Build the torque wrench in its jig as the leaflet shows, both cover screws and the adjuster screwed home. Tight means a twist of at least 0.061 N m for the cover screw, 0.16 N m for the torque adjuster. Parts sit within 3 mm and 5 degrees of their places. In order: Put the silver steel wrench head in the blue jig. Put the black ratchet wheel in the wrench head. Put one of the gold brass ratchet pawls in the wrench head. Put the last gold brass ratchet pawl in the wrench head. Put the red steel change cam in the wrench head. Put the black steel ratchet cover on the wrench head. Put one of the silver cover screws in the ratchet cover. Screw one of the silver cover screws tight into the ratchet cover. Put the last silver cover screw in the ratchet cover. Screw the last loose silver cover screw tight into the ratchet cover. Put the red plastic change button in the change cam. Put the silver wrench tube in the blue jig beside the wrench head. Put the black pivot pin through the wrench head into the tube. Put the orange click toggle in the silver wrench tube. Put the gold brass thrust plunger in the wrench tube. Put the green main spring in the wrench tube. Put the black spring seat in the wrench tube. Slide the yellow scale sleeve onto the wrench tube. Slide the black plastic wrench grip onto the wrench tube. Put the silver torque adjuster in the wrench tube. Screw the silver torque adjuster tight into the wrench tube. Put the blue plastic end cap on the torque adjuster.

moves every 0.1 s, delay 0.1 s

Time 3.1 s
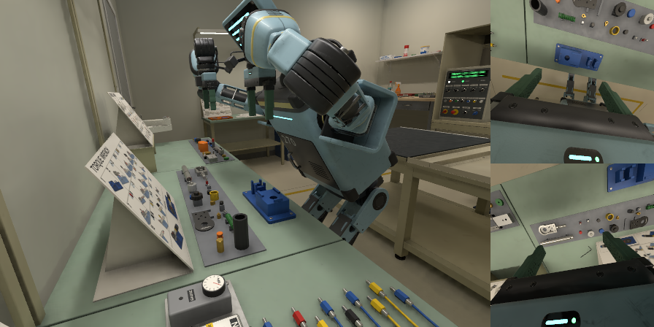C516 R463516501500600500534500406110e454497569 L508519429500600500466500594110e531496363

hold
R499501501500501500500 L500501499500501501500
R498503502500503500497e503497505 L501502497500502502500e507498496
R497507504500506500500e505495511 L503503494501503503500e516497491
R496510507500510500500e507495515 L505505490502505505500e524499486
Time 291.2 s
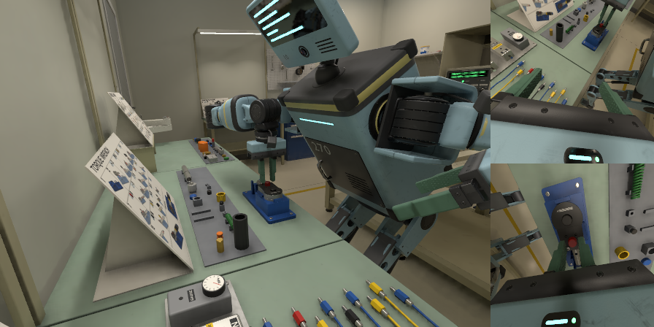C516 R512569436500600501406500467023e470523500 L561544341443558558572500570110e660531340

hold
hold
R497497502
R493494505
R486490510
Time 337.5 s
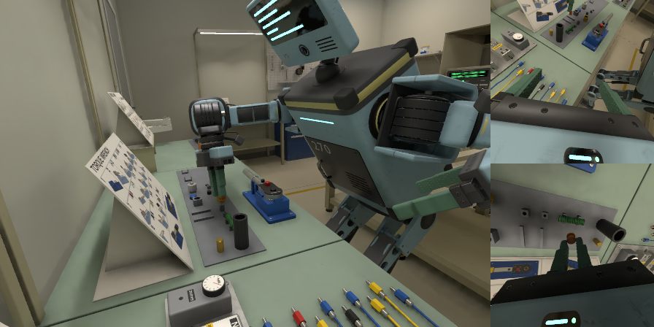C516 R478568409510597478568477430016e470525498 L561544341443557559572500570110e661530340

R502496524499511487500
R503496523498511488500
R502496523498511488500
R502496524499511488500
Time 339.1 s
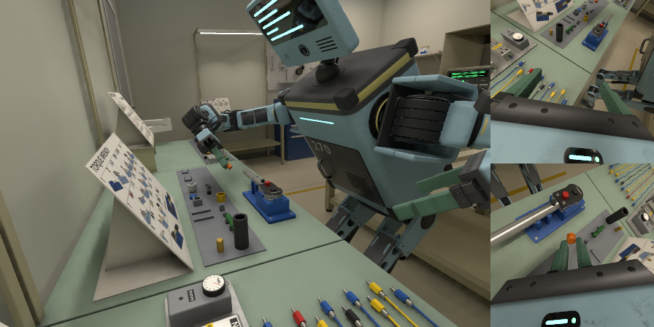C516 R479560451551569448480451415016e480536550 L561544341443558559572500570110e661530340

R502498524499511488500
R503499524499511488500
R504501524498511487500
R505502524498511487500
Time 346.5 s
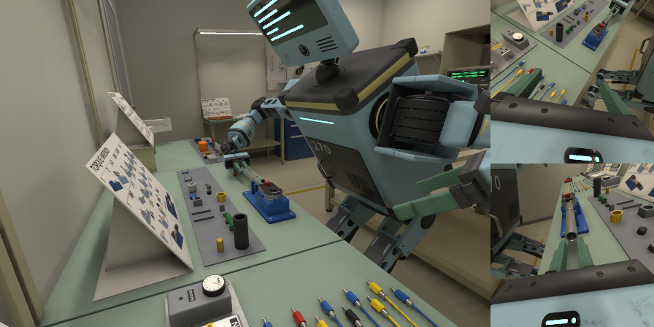C516 R494579489533523408406500466020e519525587 L561544341443558558572500570110e660530340

R499496502502500500500
R499495503505501501500
R498495504509501503500
R498495505513500504500
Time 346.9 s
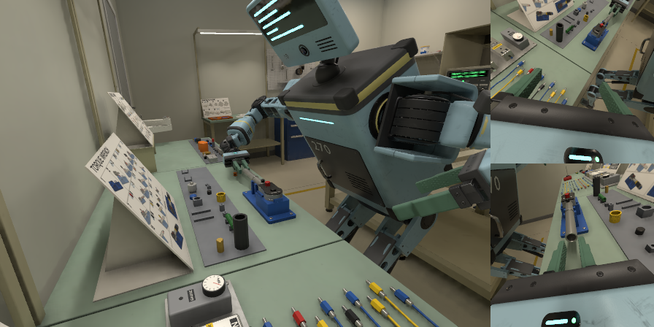C516 R493578490533526409406500466024e520523588 L561544341443558558572500570110e660530340

R498495506515501504500e511489504
R498496507516501504500
R498497507516501504500
R497498508516501504505
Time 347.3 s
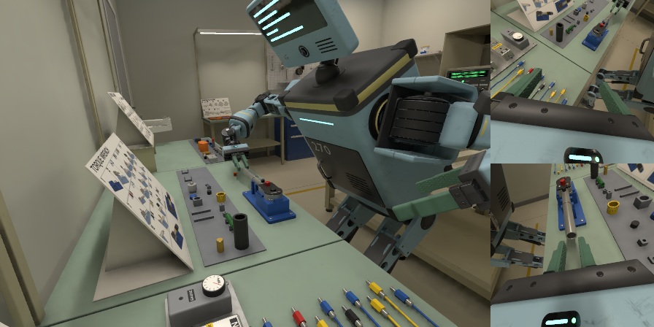C516 R492576493529547417405501467024e525518589 L561544341443558558572500570110e660531340

R496499509516501504500
R495500510515500504500
R495500511515500504500
R496500511516501504500
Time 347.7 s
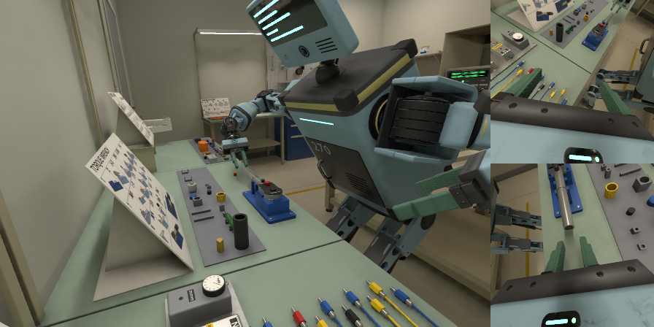C516 R490575497524568430405502469029e526514590 L561544341443558558572500570110e660531340

R496501511516501504500
R495501511515501504503
R495501512515501504500
R495501512516501504497
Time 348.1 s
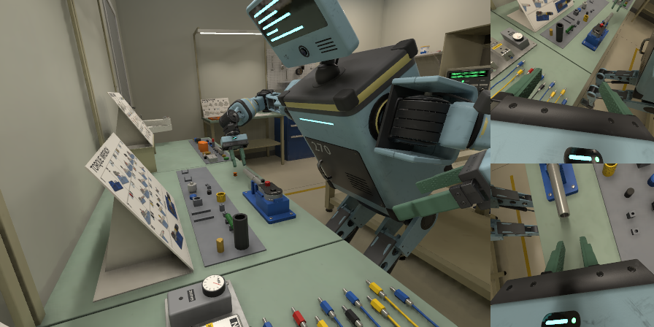C516 R488575502518584448404502471032e525514589 L561544341443558558572500570110e660531340

R495501512516501504500
R495501512516501504500
R495501512516500504500
R495501512515500504500
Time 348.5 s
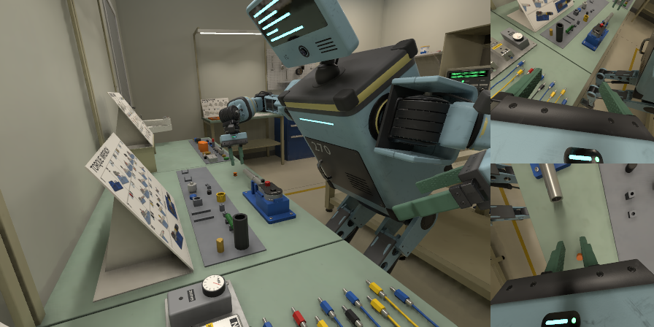C516 R486576507510595470404502473029e522517588 L561544341443558558572500570110e660531340

R496501512515501504500
R496501512516501504503
R496503512516501504500
R496505512516501504497
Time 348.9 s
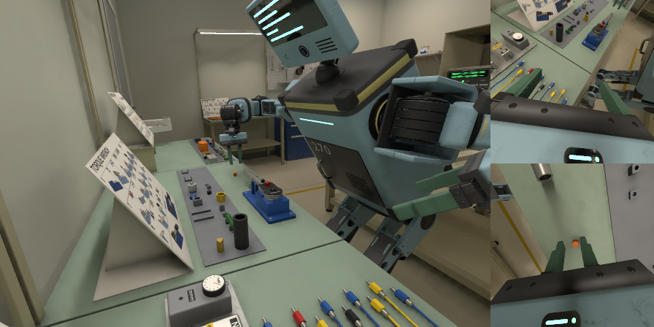C516 R483576512503600492403501474032e516523586 L561544341443558558572500570110e660531340

R497507510516501504500e481516489
R499508507515501503497
R499507504511500503500
R499506503507500502500
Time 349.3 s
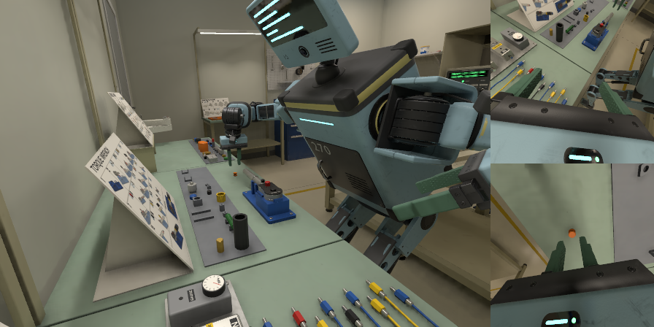C516 R482579516496599516403500476029e508530581 L561544341443558558572500570110e660531340

R499505502
R500504501
hold
hold
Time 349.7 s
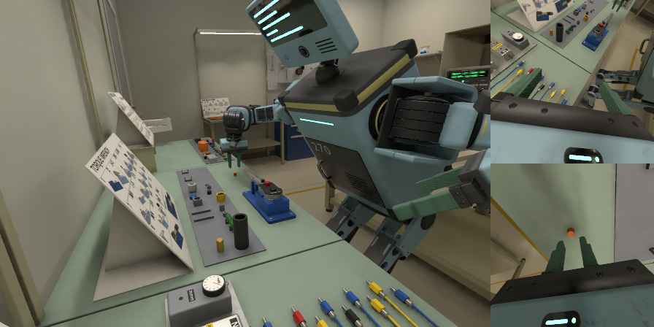C516 R482581517494597522403500476029e506533579 L561544341443558558572500570110e660531340

hold
R500501500500500500503
R500503501
R500505502500500500497
R500507503
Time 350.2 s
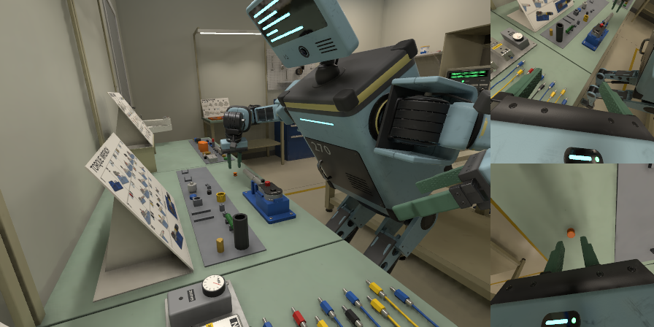C516 R482582518494597522403500476032e507533580 L561544341443558558572500570110e660531340

R500509503
R499509503500500500496
R499509502
R500508501
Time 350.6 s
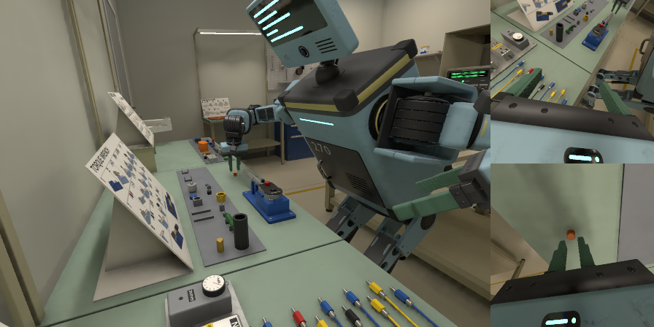C516 R481586519495597522403500476022e508533580 L561544341443558558572500570110e660531340

R501506500
R500504499
R500502499
hold
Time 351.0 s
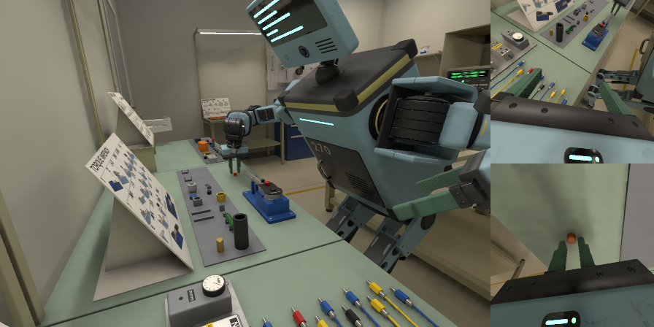C516 R481588519495597522403500476022e508533580 L561544341443558558572500570110e660531340

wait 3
R500501500
R500501500500500500497
R500500500
R500500500500500500497
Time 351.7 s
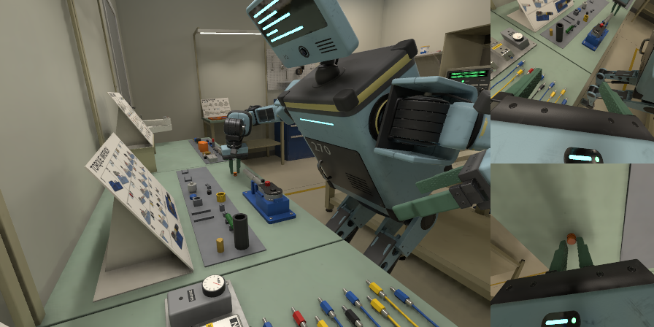C516 R481589519495597522403500476019e508533580 L561544341443558558572500570110e660531340

hold
R500500500500500500497
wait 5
R500499500 L496500502
R500498500 L491500504499501499493
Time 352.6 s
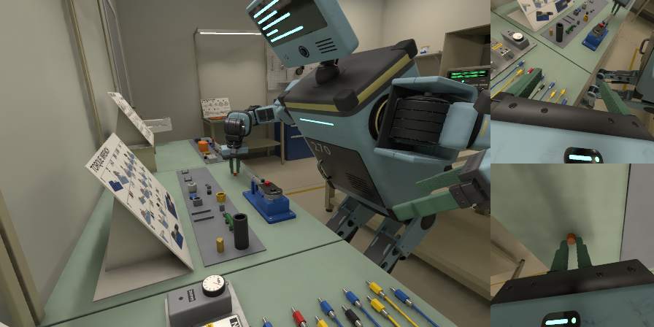C516 R481589519494597522403500476016e508533580 L561544341443558558572500570110e660531340

R500496499 L482501508497503498500
R500495499 L474502512496504498493
R500495499 L467502516496504498500
R501494499498500499500 L463502518495504498493
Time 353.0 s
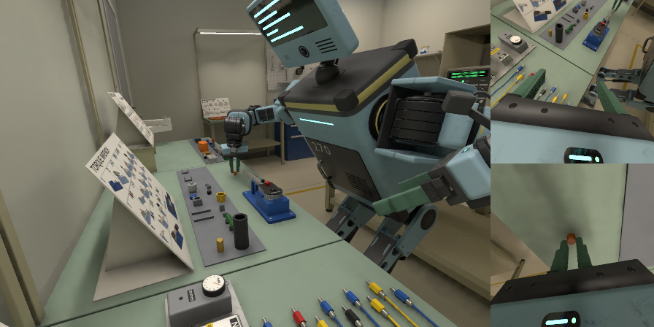C516 R482587519494597522403500476016e508533580 L553544344447561559574501567096e655528333

R501494497493499497500 L462502518495505497500
R501494495487499496500 L463503517495505497493
R502494493484500496500 L463503518495505497500
R503494493484499496500 L464502521495505497493
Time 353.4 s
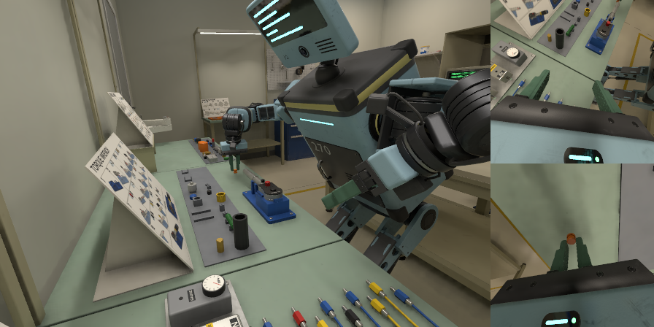C516 R482585517498599511403501475016e511529583 L536546351454568558579502561082e637523320

R503494492484499496500 L467502526495505498500
R503495490484499496500 L472502530495504498493
R503496490484499496500 L475502533495504497500
R504497490484499496500e510491503 L477501535495505497493e450490494
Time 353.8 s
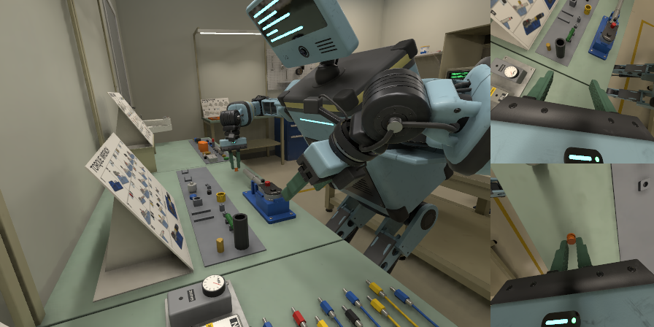C516 R483582513505599487404502473016e519521587 L521547362462574556584502554068e615520311

R504498490484500496500e513488503 L481502536495505498500
R503498490483500496500e511486502 L485503538494505498493
R505499490484499495500 L487505539495505497500
R505498489484499496500 L486504539495505497493
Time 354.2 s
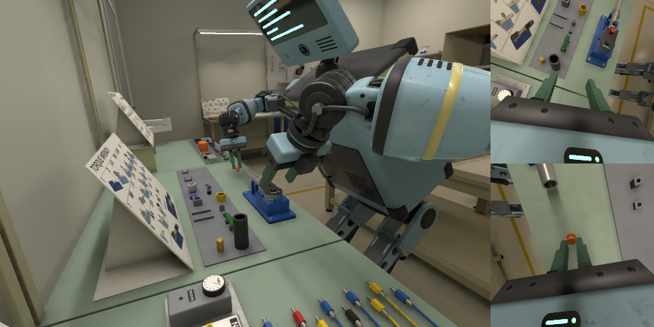C516 R485581509513592464404502472016e524515589 L512548378470580552588503547054e593516309

R504498490484499496500 L486502539495505497500e449487513
R504498491484499496500 L486501540495505497493e449485517
R504497491484499496500 L486502540495505498500e450487521
R504497490484499496500 L487503540495505498493e453487524
